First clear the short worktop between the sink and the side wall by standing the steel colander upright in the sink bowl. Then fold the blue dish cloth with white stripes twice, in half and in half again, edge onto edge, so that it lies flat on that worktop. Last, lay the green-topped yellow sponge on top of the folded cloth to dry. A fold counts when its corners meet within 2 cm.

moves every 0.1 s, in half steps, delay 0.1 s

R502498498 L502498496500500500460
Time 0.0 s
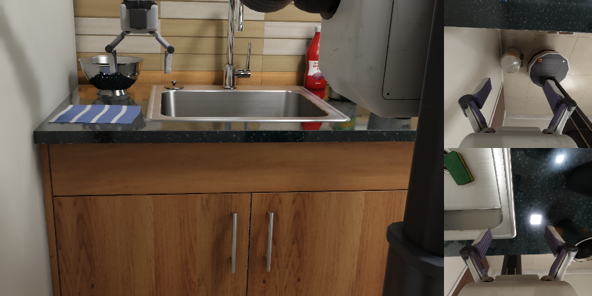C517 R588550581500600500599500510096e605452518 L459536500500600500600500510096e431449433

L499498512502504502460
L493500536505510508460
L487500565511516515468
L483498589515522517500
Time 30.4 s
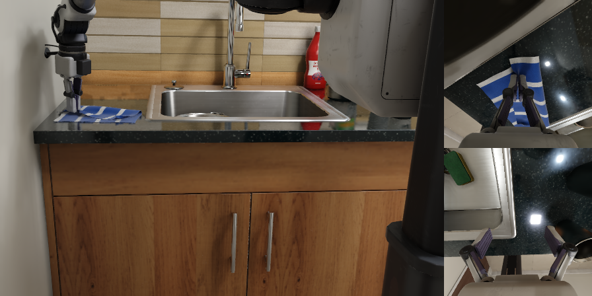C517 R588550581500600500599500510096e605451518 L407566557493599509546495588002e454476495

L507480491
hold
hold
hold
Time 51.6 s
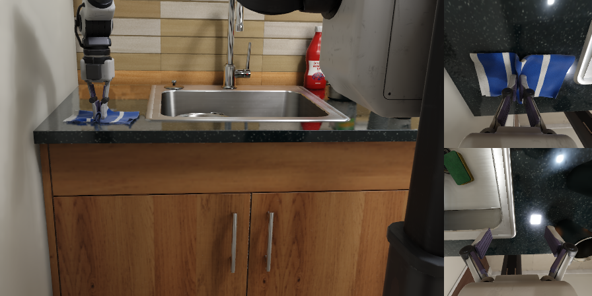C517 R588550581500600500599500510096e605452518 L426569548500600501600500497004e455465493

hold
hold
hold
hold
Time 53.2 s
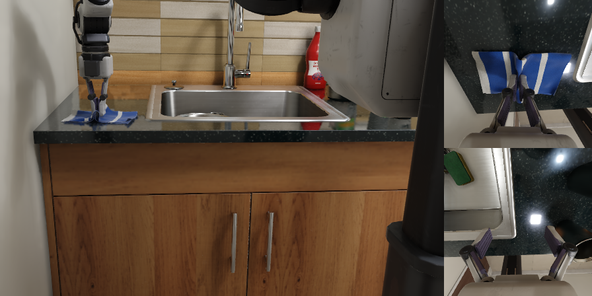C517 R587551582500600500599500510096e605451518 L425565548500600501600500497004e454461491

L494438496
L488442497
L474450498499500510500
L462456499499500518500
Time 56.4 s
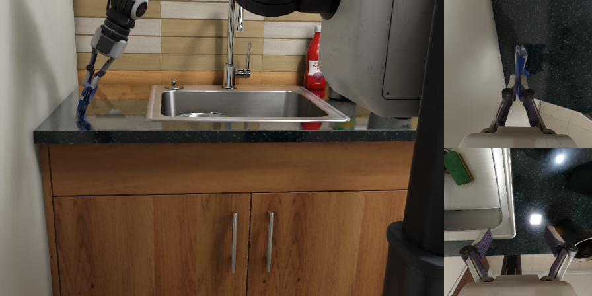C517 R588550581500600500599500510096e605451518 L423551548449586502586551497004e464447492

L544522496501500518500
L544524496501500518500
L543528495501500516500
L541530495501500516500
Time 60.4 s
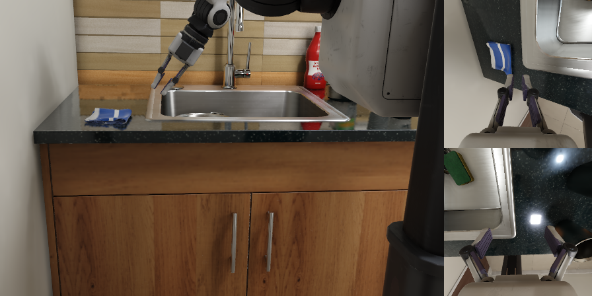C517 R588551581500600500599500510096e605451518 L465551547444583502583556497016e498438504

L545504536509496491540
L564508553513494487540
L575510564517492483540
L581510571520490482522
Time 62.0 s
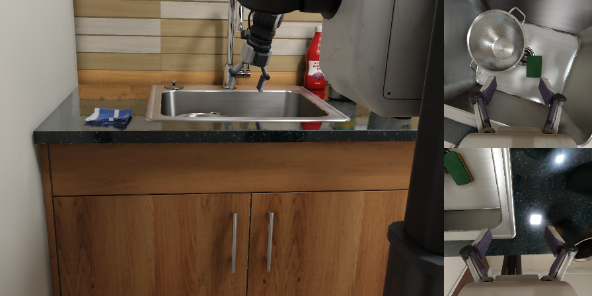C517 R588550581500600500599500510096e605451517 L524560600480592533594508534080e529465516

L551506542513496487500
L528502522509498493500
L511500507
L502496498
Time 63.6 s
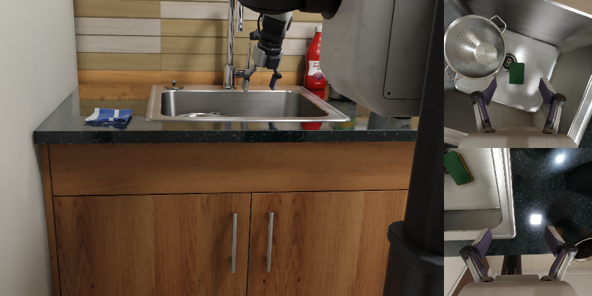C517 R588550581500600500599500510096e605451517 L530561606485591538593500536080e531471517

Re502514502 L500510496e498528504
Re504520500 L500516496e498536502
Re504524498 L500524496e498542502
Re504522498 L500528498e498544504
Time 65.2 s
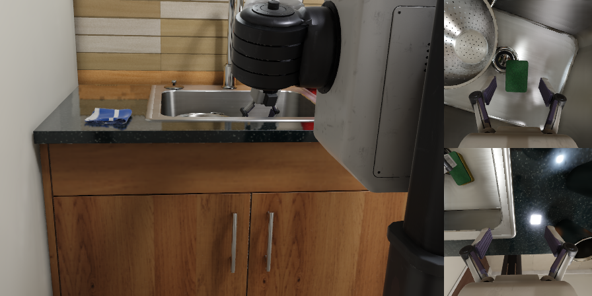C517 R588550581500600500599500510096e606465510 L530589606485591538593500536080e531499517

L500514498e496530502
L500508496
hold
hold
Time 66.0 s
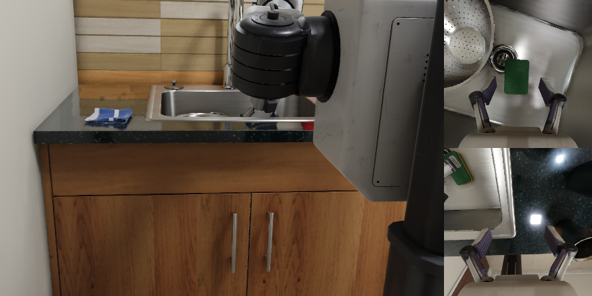C517 R588550581500600500599500510096e606466510 L530595606485591538593500536080e531504518

L498556498
L498552496
L500542496
L500534496
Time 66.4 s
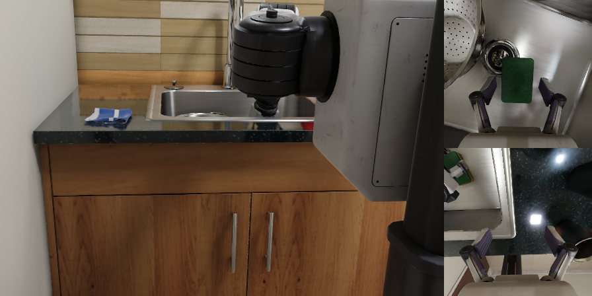C517 R588550581500600500599500510096e606466509 L530605606485591538593500536080e530512519

L500530496
L498518496
hold
hold
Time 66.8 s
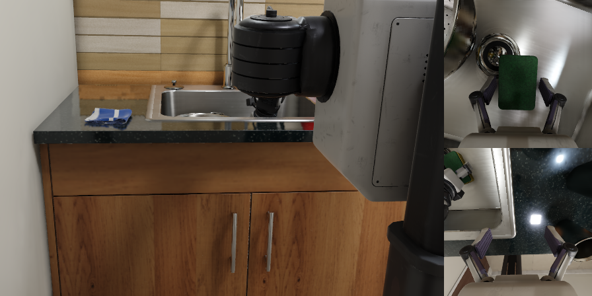C517 R588550581500600500599500510096e606466509 L530610606485591538593500536080e529518519

hold
hold
L500498498500500500460
L500498498500500500460
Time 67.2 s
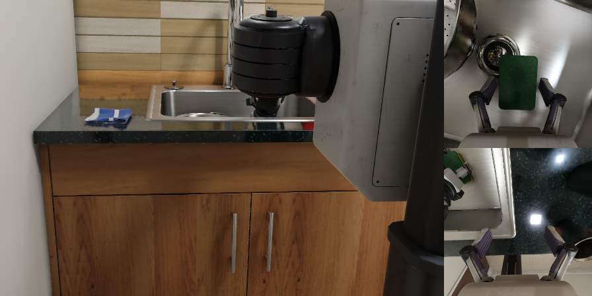C517 R588550581500600500599500510096e606466510 L530610606485591538593500536079e529518519

L500498496500500500460
L500498494500500500472
hold
hold
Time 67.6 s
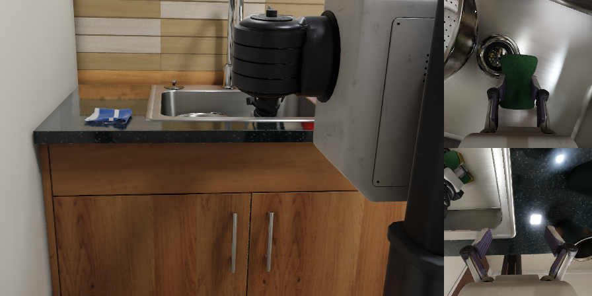C517 R588550581500600500599500510096e606466510 L530610606485591538593500536042e529517519

hold
hold
hold
hold
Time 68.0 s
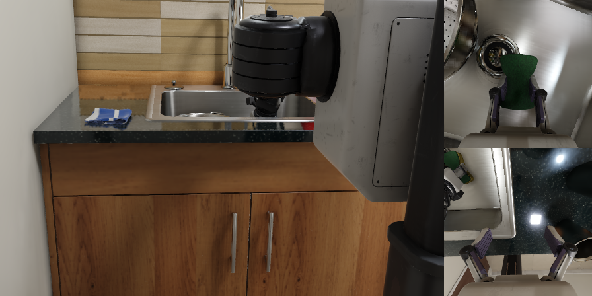C517 R588550581500600500599500510096e606466510 L530610606485591538593500536038e529517519

L500476496
L500446496
L498414496
L497398492
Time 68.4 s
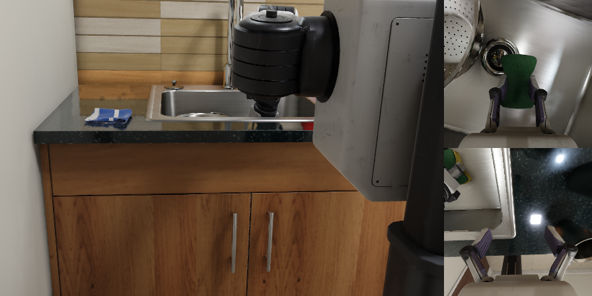C517 R588550582500600500599500510096e606466510 L530601606485591538593500536038e530508518

L493386489
L491382489
L487380489
L483380487498498500500
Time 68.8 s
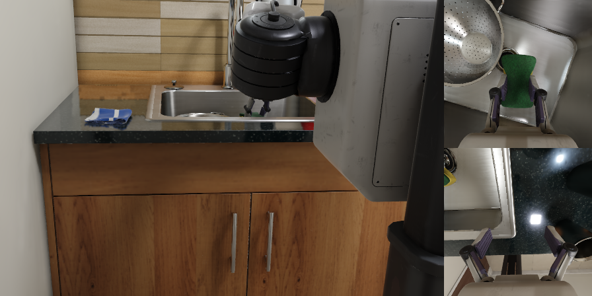C517 R588550581500600500599500510096e606466510 L528578605485591538593500536038e530489514

L470392478498494500500
L452412468498488500500
L429444454500476500500
L412470445500466500500
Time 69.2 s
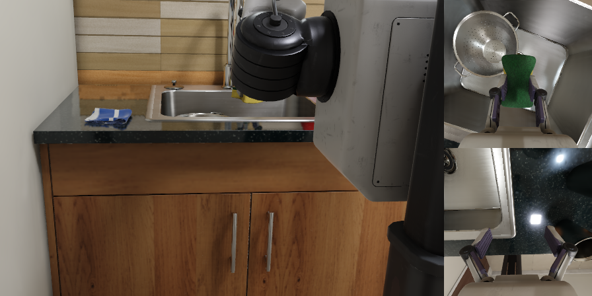C517 R588550581500600500599500510096e606466510 L518560599482591537590500544038e527474508

L401488438498462500500
L397496436498460500500
L395498433498460500500
L395498431500460502500
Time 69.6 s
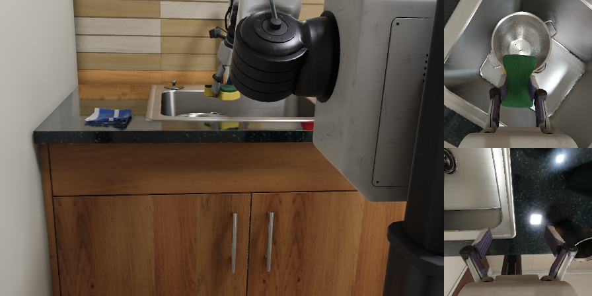C517 R588550581500600500599500510096e606466510 L498559587474592531575499566038e516465504

L395498431498460502500
L397498434498460502500
L397498434498460502500
L397498434500460502500
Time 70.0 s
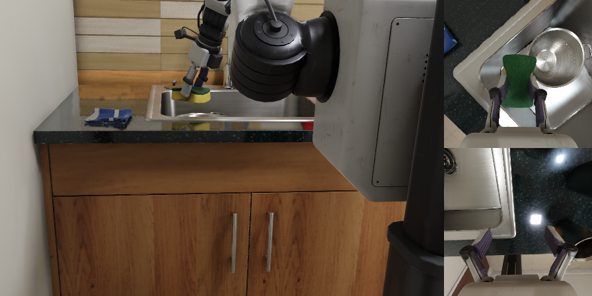C517 R588550581500600500599500510096e606466510 L479559576468592524557499582038e506461500

L395498433500460502500
L395498433498460502500
L397500434498460504500
L399498434498460504500
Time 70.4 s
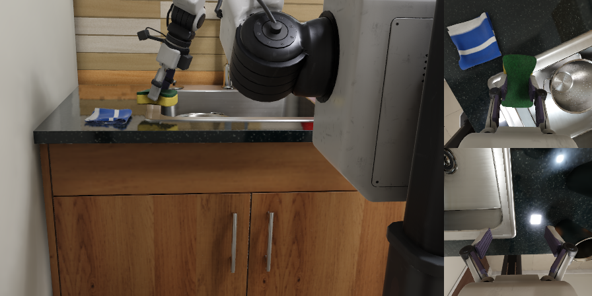C517 R587550581500600500599500510096e606466510 L456559561462592513530499595038e485459492

L399496432498460502500
L403498434498462502500
L418498445500468504500
L441498461500476504500
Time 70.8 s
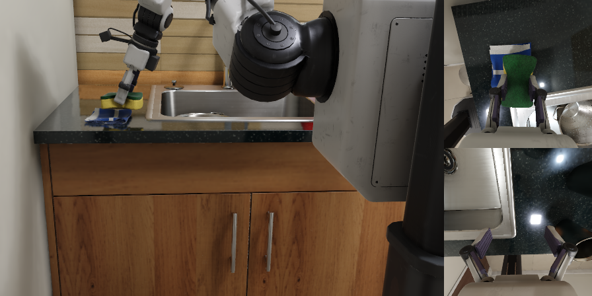C517 R587550581500600500599500510096e606466510 L436559549461592503505499600038e469461484

L470496478498486502500
L489496489498494502500
hold
hold
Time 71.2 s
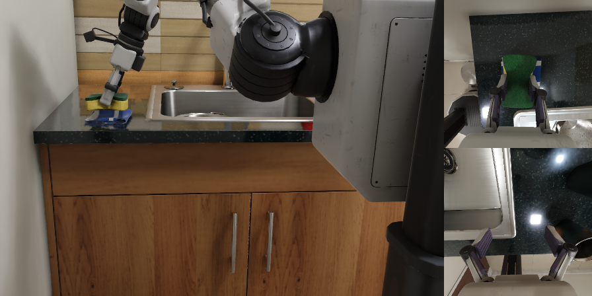C517 R588550581500600500599500510096e606466510 L432558547460592500499500600038e466462483

hold
L502512498
L502524498
L502528498
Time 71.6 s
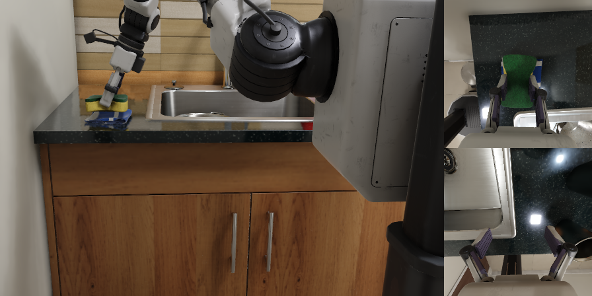C517 R588550581500600500599500510096e606466510 L432561547460591500499500600038e466464484

L502522498
L502518496
L502512496
L502508496
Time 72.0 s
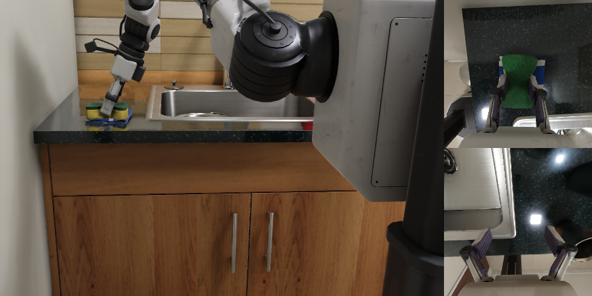C517 R588550581500600500599500510096e606466510 L432565547460591500499500600038e466466485

hold
hold
hold
L502500498500500500538
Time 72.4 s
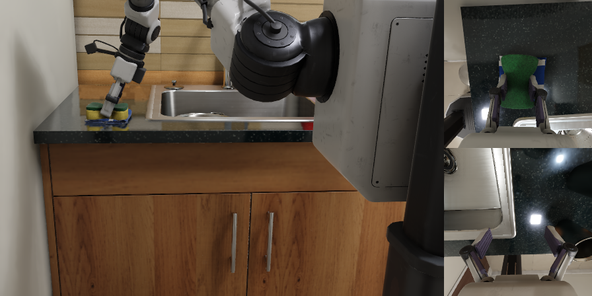C517 R588550581500600500599500510096e606466510 L432566547459591500499500600038e466466486

hold
hold
hold
hold
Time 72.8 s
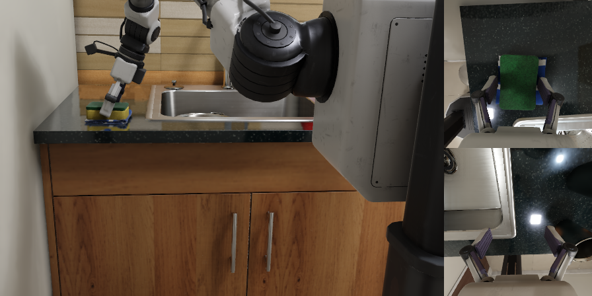C517 R587550581500600500599500510096e606466510 L432566547460591500499500600076e466466486

hold
hold
hold
L500494498
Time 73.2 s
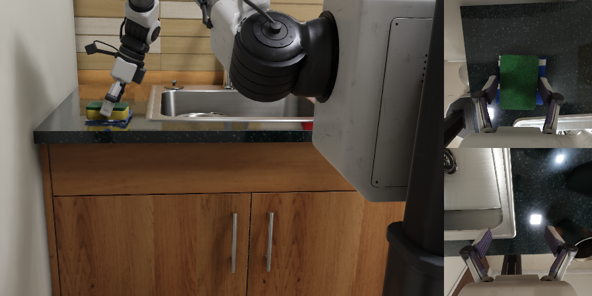C517 R588550581500600500599500510096e606466510 L432566547460591500499500600076e466466486

L502474496
L502452496
L507436493
L511430483
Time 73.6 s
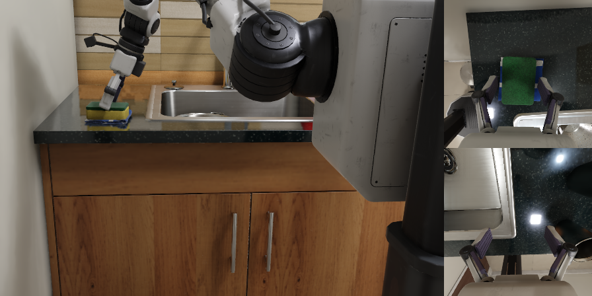C517 R587550581500600500599500510096e606466510 L432560547460591500500500600076e466464484

L525426466
L538424447
L547422434
L548424430
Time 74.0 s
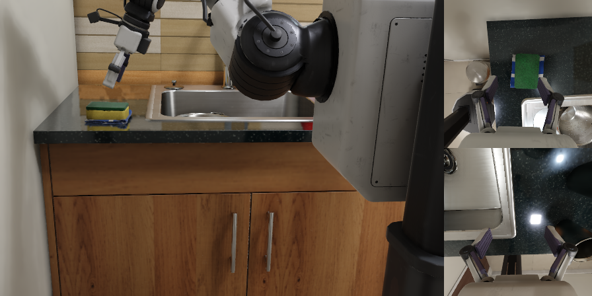C517 R588550581500600500599500510096e606466510 L439543537459591501500499600076e467451470

L541438439
L530454456
L516476477
L507490491
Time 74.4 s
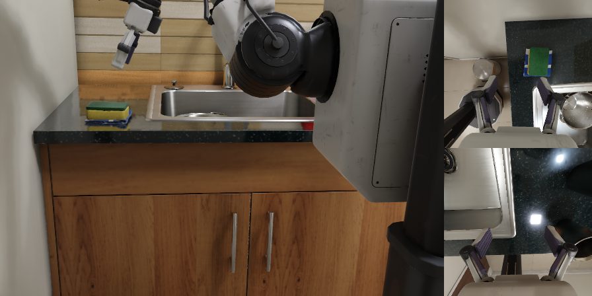C517 R588550581500600500599500510096e606467510 L445533528459591500500499600076e468444459

hold
hold
hold
hold
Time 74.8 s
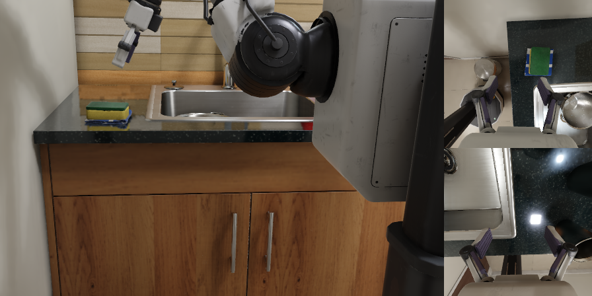C517 R587550581500600500599500510096e606467510 L445533528459591500499500600076e468444459

hold
L506498498
hold
hold
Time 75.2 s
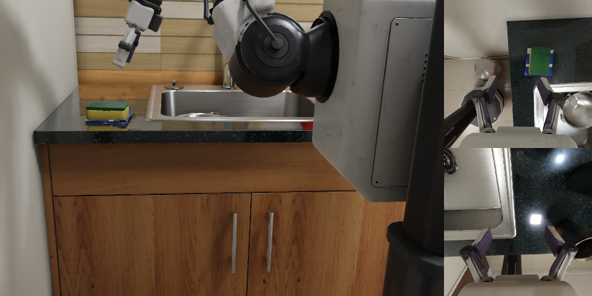C517 R588550581500600500599500510096e606467510 L445533528459591500499500600076e469444459

hold
hold
hold
hold
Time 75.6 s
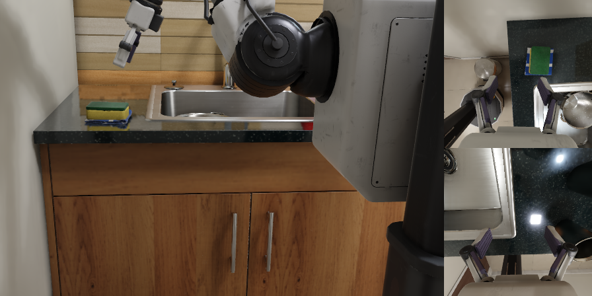C517 R588550581500600500599500510096e606467510 L445533528459591500499500600076e469444459

L502496498
hold
hold
hold
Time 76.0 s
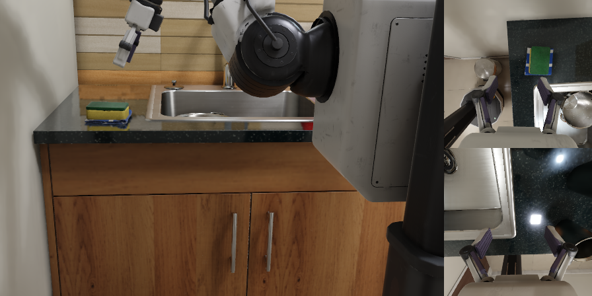C517 R588550581500600500599500510096e606467510 L445533528459591500499500600076e469444459

hold
hold
hold
hold
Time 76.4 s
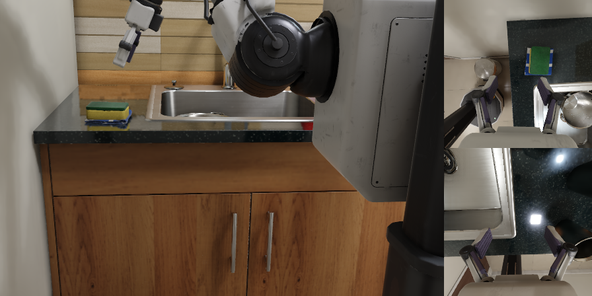C517 R588550581500600500599500510096e606467510 L445533528459591500499500600076e469444459

hold
hold
hold
hold
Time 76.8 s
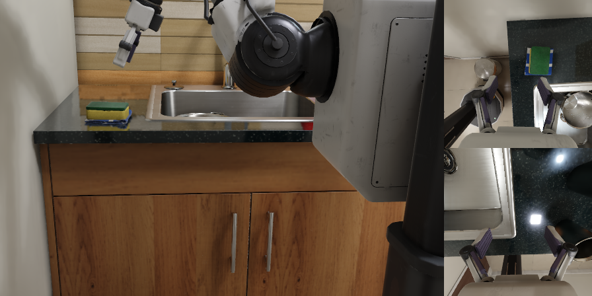C517 R588550581500600500599500510096e606467510 L445533528459591500499500600076e469444459

done
